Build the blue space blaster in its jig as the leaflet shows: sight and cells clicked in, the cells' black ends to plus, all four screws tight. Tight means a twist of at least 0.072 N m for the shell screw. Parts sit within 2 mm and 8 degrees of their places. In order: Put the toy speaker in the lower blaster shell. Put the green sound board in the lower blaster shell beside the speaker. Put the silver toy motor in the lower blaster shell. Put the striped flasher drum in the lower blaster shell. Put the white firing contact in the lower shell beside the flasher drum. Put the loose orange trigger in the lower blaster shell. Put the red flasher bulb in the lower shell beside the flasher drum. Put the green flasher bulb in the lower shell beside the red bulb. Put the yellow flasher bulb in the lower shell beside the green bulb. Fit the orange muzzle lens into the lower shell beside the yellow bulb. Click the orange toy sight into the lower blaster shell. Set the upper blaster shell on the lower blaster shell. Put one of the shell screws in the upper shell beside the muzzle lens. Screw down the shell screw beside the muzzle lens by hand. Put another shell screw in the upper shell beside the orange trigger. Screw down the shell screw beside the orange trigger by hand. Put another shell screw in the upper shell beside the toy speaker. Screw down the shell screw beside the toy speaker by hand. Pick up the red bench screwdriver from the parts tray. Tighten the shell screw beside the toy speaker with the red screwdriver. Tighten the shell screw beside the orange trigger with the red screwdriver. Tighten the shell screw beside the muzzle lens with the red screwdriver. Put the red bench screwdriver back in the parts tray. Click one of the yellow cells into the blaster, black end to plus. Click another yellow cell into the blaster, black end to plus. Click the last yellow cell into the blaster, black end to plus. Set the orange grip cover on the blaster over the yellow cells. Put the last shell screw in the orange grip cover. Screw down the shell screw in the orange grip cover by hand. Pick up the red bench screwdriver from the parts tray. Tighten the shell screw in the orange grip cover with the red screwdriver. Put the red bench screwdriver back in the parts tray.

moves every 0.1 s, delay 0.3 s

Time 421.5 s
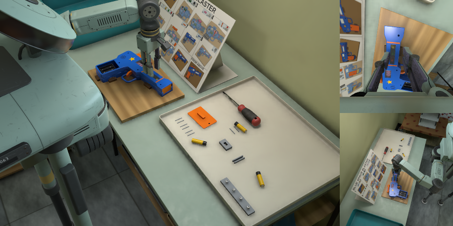C545 R482716530500600500434500425028e395669511

R528500442499484500500e535494512
R529500441499485500500e544501516
R529500442499485499500e549503515
R529500441499484499500e555501512
R528500443499484499500e560503509
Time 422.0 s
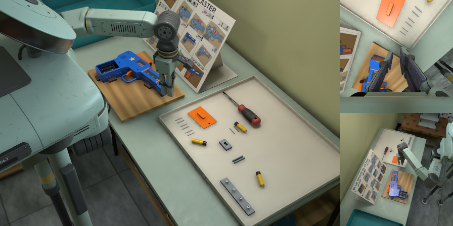C545 R497715500500600500457500410018e409661515

R529500442500485499500e565500504
R530500441500485500500e570500499
R530500441499484500500e572501492
R529501442499484499500e569501486
R528502444499485499500e568506481
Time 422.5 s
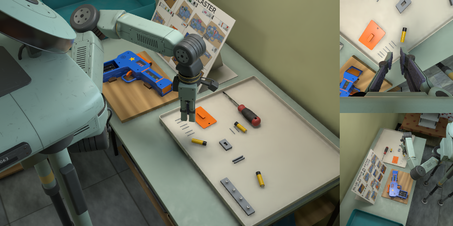C545 R511715473500600500481500402018e438661521

R528505444499485499500e564503475
R526510448499486500500e560510473
R522515456500488499500e550512475
R518520465500491499500
R511520480499495499500
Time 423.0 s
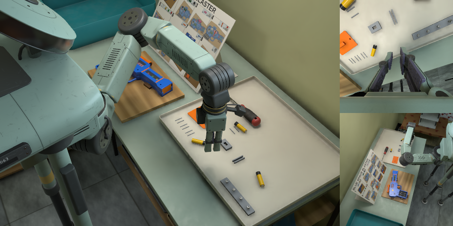C545 R528716440500600500512500401018e475662513

R505517491499497499500
R502510498
R501504500
hold
hold
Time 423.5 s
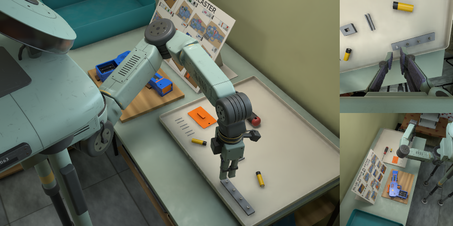C545 R536725425500600500526500403018e493666504

hold
hold
hold
R500506500
R500512500
R500515500
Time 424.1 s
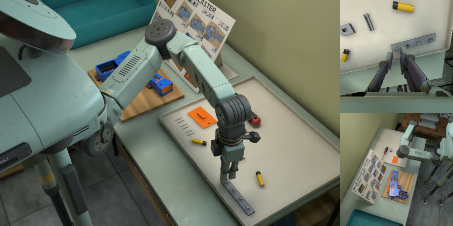C545 R537726425500600500526500403018e493666504

R500515500
R500514500
R500512500
R500508500
R500505500
